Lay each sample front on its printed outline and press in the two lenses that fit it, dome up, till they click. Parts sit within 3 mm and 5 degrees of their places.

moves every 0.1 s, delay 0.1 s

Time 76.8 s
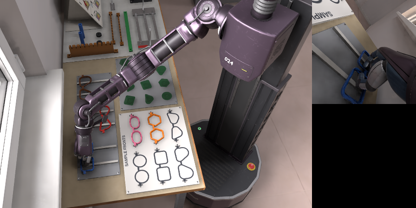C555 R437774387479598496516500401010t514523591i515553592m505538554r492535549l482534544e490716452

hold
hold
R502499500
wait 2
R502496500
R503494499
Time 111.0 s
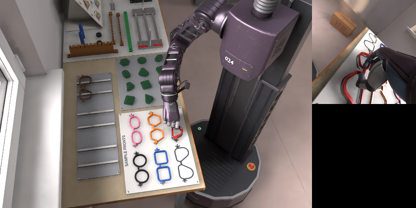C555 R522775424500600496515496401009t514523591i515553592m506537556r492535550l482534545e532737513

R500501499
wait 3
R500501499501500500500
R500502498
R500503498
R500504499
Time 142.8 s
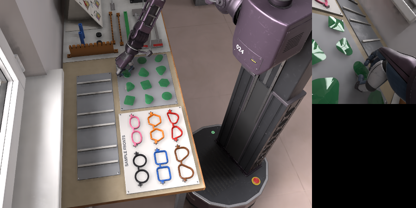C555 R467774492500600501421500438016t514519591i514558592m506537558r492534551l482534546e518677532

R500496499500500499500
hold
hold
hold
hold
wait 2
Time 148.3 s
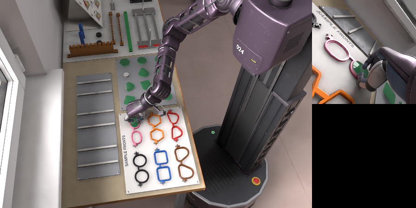C555 R480775429491600500403491476003t515526591i516547590m506537557r492535551l482534546e521715499

R500501499t500500499i500503501m500500502r500500501l500499501
R500501499t500497500i499507501m500500504r500499503l500499503
Ri499508501m500500505r500499504l500499504
R500500499t500498500i499507501
Rt500498500l500500501
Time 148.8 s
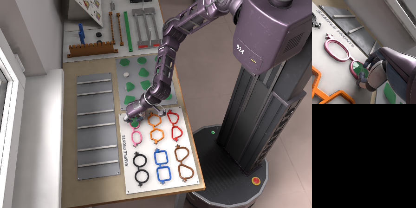C555 R480776429491600500403491476008t515525590i515553591m506537562r492534555l482533550e521715499

Ri500501500
hold
hold
R500500499
R499500499
Rt500501500
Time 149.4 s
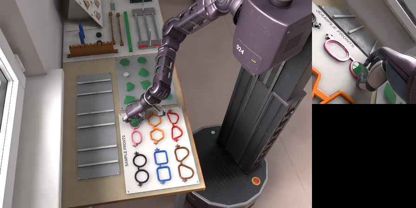C555 R479776429491600500403491476011t515523590i515555591m506537563r492534555l482533550e521715499

R501501500
hold
hold
hold
hold
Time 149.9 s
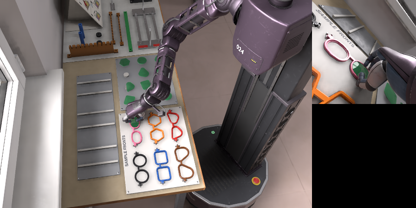C555 R479776429491600500403491476010t515524590i515555591m506537563r492534556l482533550e521715499

hold
Rt499492501i499506500
Rt499491501i499507500
Rt499492500i499505500
Rt499494500
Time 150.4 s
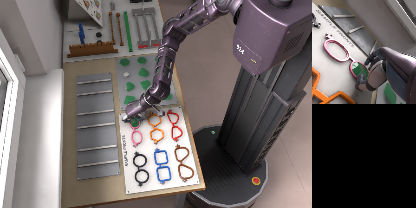C555 R479776429491600500403491476017t514519590i514561591m506537563r492534556l482533550e521715499

hold
Rt499495501
hold
hold
R501499500t499495501
hold
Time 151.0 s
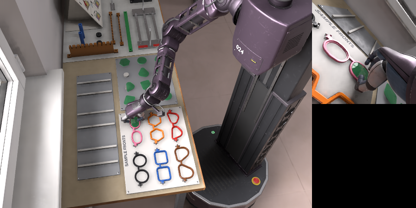C555 R479776429491600500403491476019t514518590i514562591m506537563r492534556l482533550e521715499

Rt499495501
hold
Rt499493501i500504500
R503500500t498489501i499505500
hold
Rt498488500
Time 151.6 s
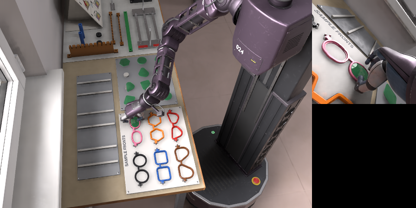C555 R478776429490600500403491476022t514516591i513565591m506537563r492534556l482533550e521715499

Rt499488499
Rt499488499
Rt499488499
Rt499487498
hold
Rt500487498
Rt500487497
Rt500488497
Rt500496498i500497500
Rt500499499
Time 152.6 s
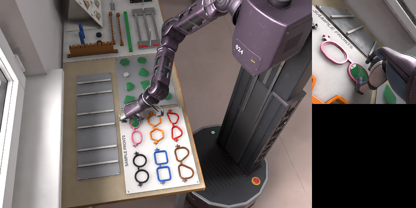C555 R478776428490600500403491476025t514514591i513566591m506537563r492534556l482533550e521715498

R506501500t500499499
Rt499496500i500498500m500500499
Rt499497500i500497499m500500498r500500498l500500498
Rt500495501i500501500m499500500r500500499l500500499
Rt501496500i500501500r499500500l500500501
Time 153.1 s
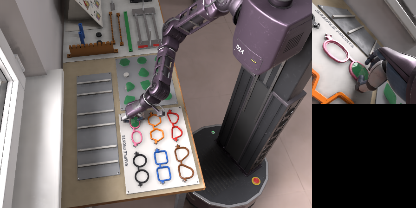C555 R479776429491600500403491476019t513518590i514562591m505537562r492534554l482533549e521715499

Rt501496501m500500501l500500501
R503500499t501495501r500500501
Rt500495501
R502499499t500494501
hold
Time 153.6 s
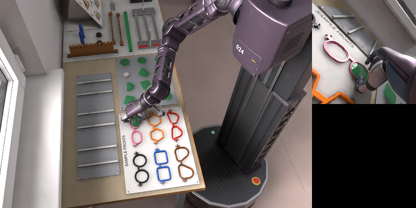C555 R479776429491600500403491476023t514515590i514563591m505537562r492534555l482533550e521715499

Rt500497501
hold
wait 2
R500498499t498493501i499506500
R500497499t497492501
R498497500500505500500
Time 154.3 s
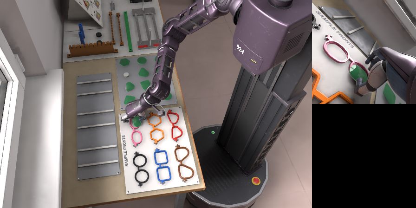C555 R479775428491600500403491476030t513510591i513567591m505537562r492534555l482533550e521715499

R495497500500509500500t500500499
R495498499500507500500t501503499
R495498499
R497499499
hold
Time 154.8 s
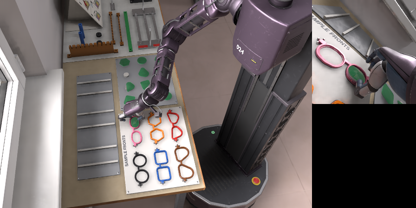C555 R477774429491600501402491484032t512509591i513569591m505537562r492533555l482533550e521716497

Rt500501500
hold
hold
hold
hold
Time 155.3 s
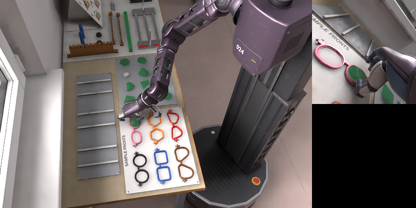C555 R477774429491600501402491484031t512510591i513569591m505537562r492533555l482533550e521716496

R500499499t502497502i500502502
R499499499
hold
Rt499499500
Rt499500500
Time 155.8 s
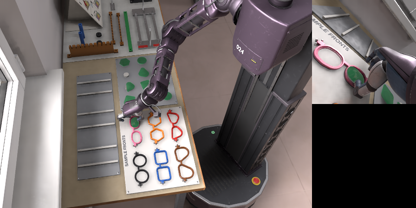C555 R476774428491600501402491484035t514507593i513571593m505537562r492533555l482533550e521715496

Rt499501500
R500500500
hold
hold
hold
R500499499t500497502i500502503
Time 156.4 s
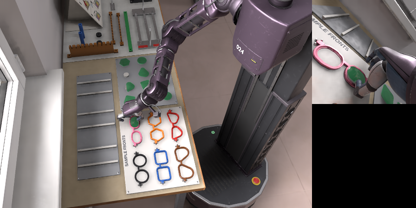C555 R476774429491600501402491484034t513508593i513571593m505537562r492533555l482533550e521715496

R500498499
hold
hold
hold
hold
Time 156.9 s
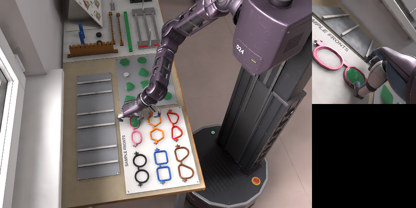C555 R476774428491600501402491484038t513505595i513573596m505537562r492533555l482533550e521715496

R499498500
R498498500
hold
R500499499
hold
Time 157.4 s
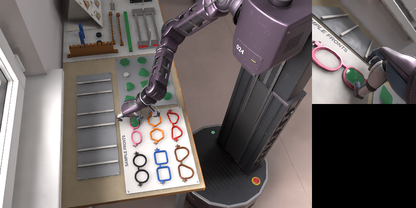C555 R475773429491600501402491484038t513505595i513573596m505537562r492533555l482533550e520715496

hold
hold
hold
Rt500500501i500501501
R499498499t500496505i500504505
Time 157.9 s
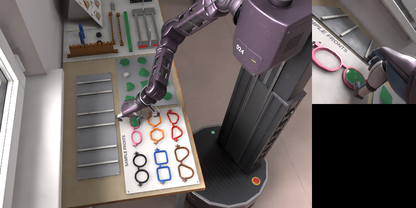C555 R475773428491600501402491484038t513505595i513574596m505537562r492533555l482533550e520715496

R498497498
hold
hold
hold
hold
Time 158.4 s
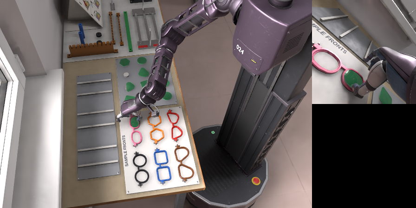C555 R475772428491600501402491484044t513501600i513577601m505537562r492533555l482533550e520715496

R500498500
R500496500
R500495500
R501495500
R501496500
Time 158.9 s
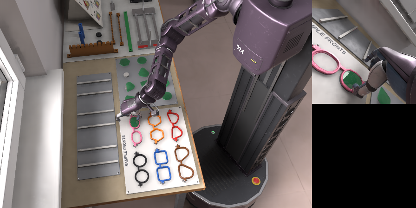C555 R474771428491600501402491484044t513501600i513577601m505537562r492533555l482533550e519715496

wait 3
Ri500501500
Rt500498502i500504502
Rt500493504i500508503
Rt501491503i500507503
Rt500492501i500506501
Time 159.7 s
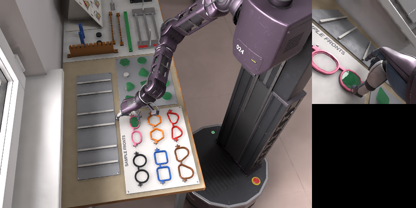C555 R474770428491600501402491484055t513494603i512586604m505537562r492533555l482533550e519714497

hold
hold
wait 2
Rt500510501i500495501
hold
R501499499500499500500i500494501
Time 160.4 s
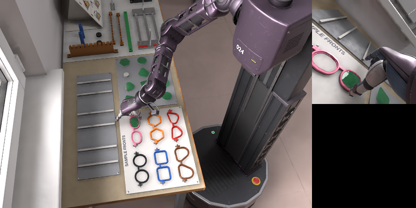C555 R475770428491600501402491484053t513495604i512585605m505537562r492533555l482533550e519714497

R501499499500498499500t499506500i500494500
R502499500500498499500t499507500i500494500
R503500500500498499500t500507500i500495500
R504500499500497498500t500506500i500494500
R504499498500495497500t500505500i500494500
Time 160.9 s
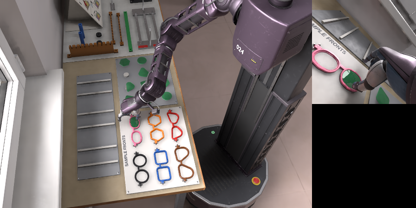C555 R475770428493600501402493481038t512506604i513576605m505537562r492533555l482533550e519714498

R504499498500495497500t500504500i500495500
R504499499500495497500t500503500i500494500
R503499500500495497500t500503500i500495500
R503499499500496497500t500504500i500495500
R504500499500497498500i500495500
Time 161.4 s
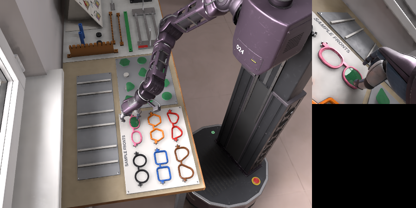C555 R477770428499600500404499472027t512512604i513567605m505537562r492533555l482533550e517712500

R506500499t500504500i500495500
R507501499500499499500t500504500i500495500
R508500499500499499500t500504500i500495500
R507500499t500504500i500495500
R505500499t500504500i500495500
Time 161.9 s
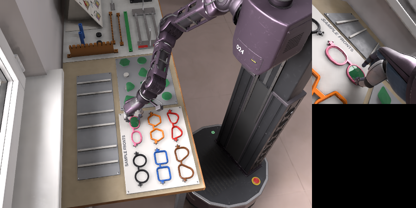C555 R480770428500600500405500469018t512517604i513560605m505537562r492533555l482533550e518712500

Rt500504500i500495500
R501500499t500504500i500495500
Rt500504500i500495500
Rt500504500i500495500
Rt500504500i501495500
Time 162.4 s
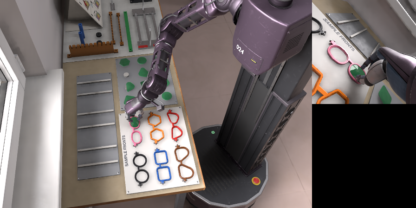C555 R481770428500600500405500469008t513524604i513551605m505537562r492533555l482533550e518712500

Rt500504500i501495500
Rt500504500i501495500
Rt500504500i500495500
Rt500504500i500495499
Rt500504500
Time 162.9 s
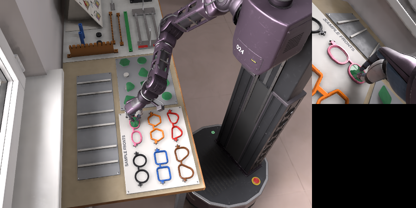C555 R481770428500600500405500470000t513530604i514544606m505537562r492533555l482533550e518712500

R501502499t500504500
R500505499t500505500
R500508499t500505500
R500508500t500503499i500498500
R501506499t501508497i502492498m500500498r500500498l500500499
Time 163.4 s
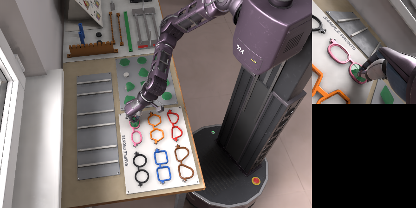C555 R480772427500600500405500470000t513533605i514543605m505537562r492533555l482533550e519713500

R501507500t502514494i503486494m500500497l500500498
R501506500t502516494i503484493r500500497l501500498
Rt502516494m500500497l501500498
R500505500r500500498l501500498
Rm500500497r500500498l500500498
Rt502513496i502491496r500500498l500500498
Rm500500497r500500498
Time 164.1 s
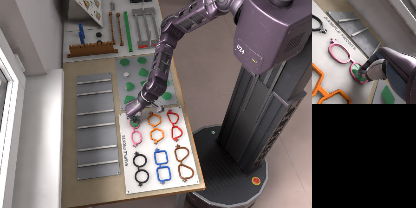C555 R481773427500600500405500469000t512534604i515539604m505537557r492533551l483533546e519713500

Rt502511497i501492497r500501498l500501499
Rt502516493i499488494l500501499
Rt502515494i498489495m500501498l500501499
Rt501503499i497502500m500500502r499501501l500500501
Rt502501500i498503501m500500504r500500503l500500503
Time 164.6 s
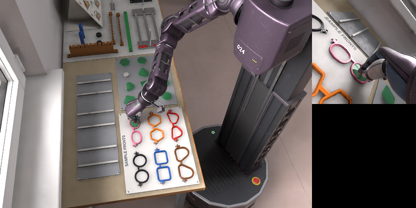C555 R481773427500600500405500469000t511536604i517538604m505537554r492534549l482534544e519713500

Ri498503501m500499506r500500504l500499504
R500506501t502504500i499500500m500500505r500499504
Rt503515495i502488495m500500501r500500501l500500501
R500505501t503513496i502490496m500500498r500500498l500500498
R500501501t502508497i501495498
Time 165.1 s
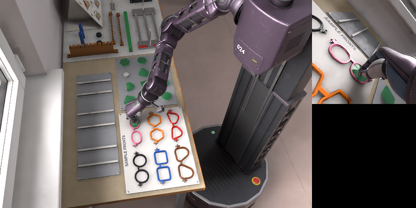C555 R481772427500600500405500469000t511536605i515541605m505537559r492534553l482533548e519713500

R499496500501500500500t502510496i501493497l500500499
R499492499t503512496i501490496m500500499r500501499l500501499
R501490498t504516494i502486494m500500498r500501498l500501499
Rt504514495m500500497l500501498
Rt503502499i499499499m500501498
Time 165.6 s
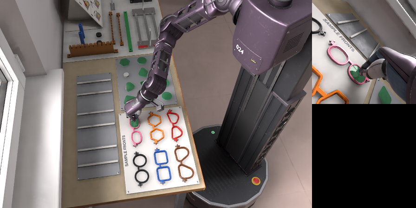C555 R481770427500600500405500469000t509538604i515540605m505537557r492535550l482534546e518712500

Rt504499501i499502501m500500502r500500502l500499501
Rt506510497i501492497m500500504r500499503l500499503
Rt506516494i503485494m500500501r500500501l500500501
R502498503t505511495i502489495
R503495509t505495500i499507501m500500501r500500501l501500501
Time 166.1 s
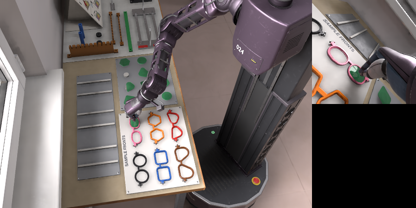C555 R481769428500600500405500469000t507538604i515538604m505537557r492535551l482534546e518712501

R505493516t505478501i497526503m500500504r500499503l500500501
R508492522500501500500t505474501i497527502m500500505l500500501
R511494529500504500500i499521499r500499502l500500501
R514499538501508500500i500509499r500500502l500499503
R514501544501510500500
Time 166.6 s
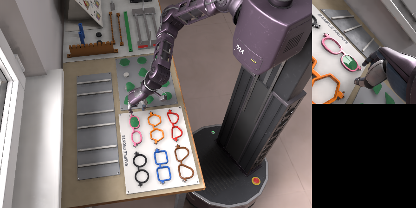C555 R484766439500600500404500473025t512513604i513565606m505537562r492533554l482534548e520708509

R513499546500510500500e509478533
R514498547500511500500
R516499546501511500500
R517499546501511501500
R516499547501511501500
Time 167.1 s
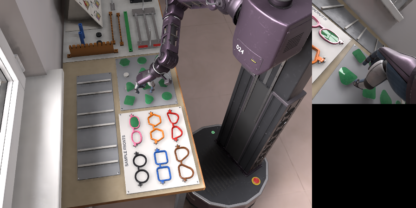C555 R492766466500600501400500494029t512511604i513567606m505537562r492534556l482533550e526694529

R515500548501511500500
R513501550501511500500
R512501549500510500500
R513499549500511500500
R514498548501511500500
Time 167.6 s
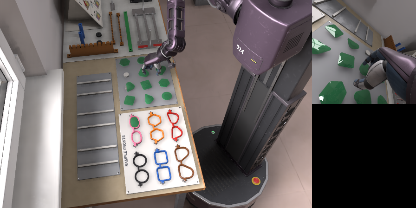C555 R497766489499600501401499511029t512511604i513567606m505537562r492534556l482533550e526679537

R514497547501511500500
R512499542501509500500
R510503536501507500500
R509506529
R507507522
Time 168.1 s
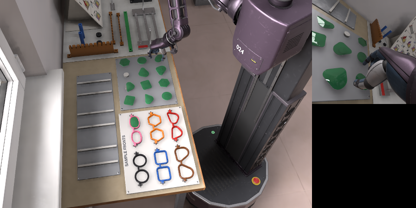C555 R503766512499600501404499526029t512511604i513567606m505537562r492534556l482533550e521664537

R505506516
R503505511
R502503506
hold
hold
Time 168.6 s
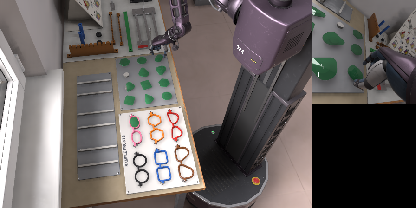C555 R505769519499600502404499526029t512511604i513567606m505537562r492534556l482533550e521664538

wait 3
R499500498
hold
hold
R500500499
R500502499
R500504498500501500500
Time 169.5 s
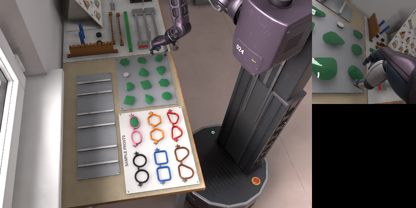C555 R505769518499600502404499526029t512511604i513567606m505537562r492534556l482533550e521665538

R501507498
R502508498500500501500
R502507498500500501500
R502505498
R501503498
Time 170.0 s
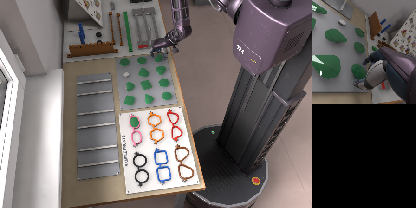C555 R505773518499600501404498527029t512511604i513567606m505537562r492534556l482533550e525669539

R501502498
hold
hold
R500500499
R500500499499500500500
hold
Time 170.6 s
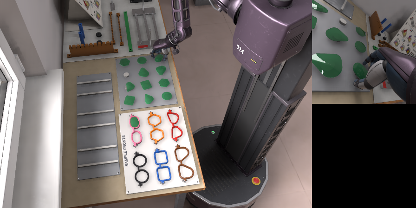C555 R506774518499600501404498527029t512511604i513567606m505537562r492534556l482533550e525670539

hold
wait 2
Rt500506500i500495499
hold
Rt500506500i500495500
Rt500504500i500496500
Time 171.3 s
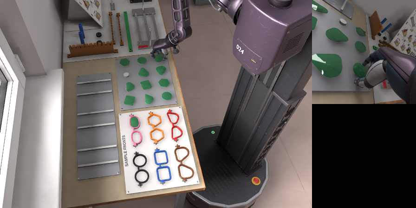C555 R506774518499600500404498527021t513517604i513563605m505537562r492534556l482533550e525669539

Rt500504500i500496500
Rt500502500i500497500m500500499r500500499l500500499
Rm500500498r500500498l500500498
Rt500504499i500496499m500500497
Ri500495499r500500498l501501498
Rt500505499m500500498
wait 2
R500499499r500501499
R499498499
R499496500
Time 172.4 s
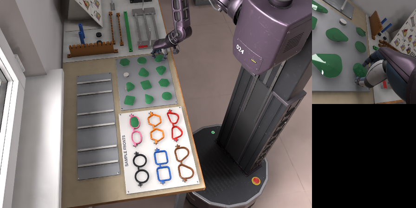C555 R506774518499600500404498527020t512517604i512561605m506537559r492534552l483534547e525669539

R500495500
hold
R500498499
hold
hold
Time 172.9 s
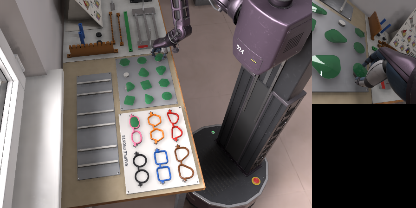C555 R505772518499600501404498527020t512517604i512561605m506537559r492535552l483534547e524668539

hold
R500498498
R499495496
R498493493
R497493490
R496493485
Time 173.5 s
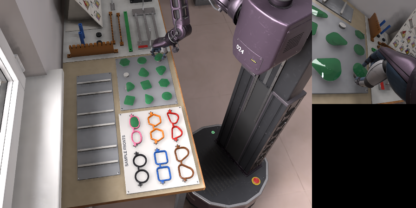C555 R505770516499600501404498527020t512517604i512561605m506537559r492535552l483534547e523666538

R496493479
R494496471500497500500
R492498463500495500500
R492500457500493500500e508524499
R491501455500492500500
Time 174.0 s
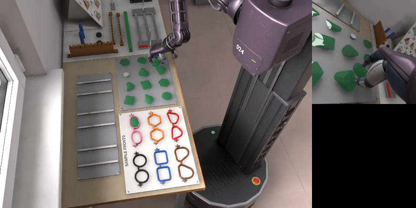C555 R502768500499600501402499522020t512517604i512561605m506537559r492535552l483534547e525673538

R489501454500491500500
R489499455500491500500
R490499453500491501500
R491499452499492501500
R491499451499492500500
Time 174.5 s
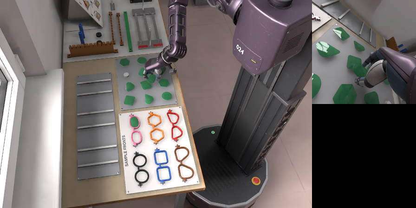C555 R497768476498600501400498506020t512517604i512561605m506537559r492535552l483534547e528690533

R490499452500491500500e495529476
R490500453500491500500
R490500453500491500500
R490501453499492500500
R488501454499492500500
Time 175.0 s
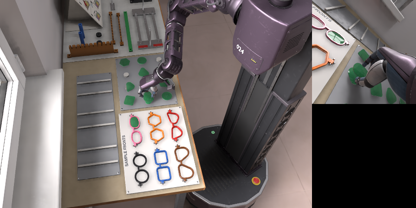C555 R493768454498600501400498492019t512517604i512561605m506537559r492535552l483534547e527703522

R488502454500492500500
R488502454500491500500
R489502453500491500500
R489500454499492500500e487510465
R491499457499492500500
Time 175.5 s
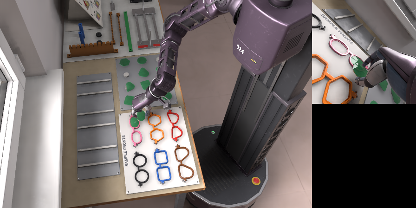C555 R487769430499600500403499477019t512517604i512561605m506537559r492535552l483534547e523713504

R492499462499493501500
R495502470500496501500
R497504477500498500500
R498504483
R498504487
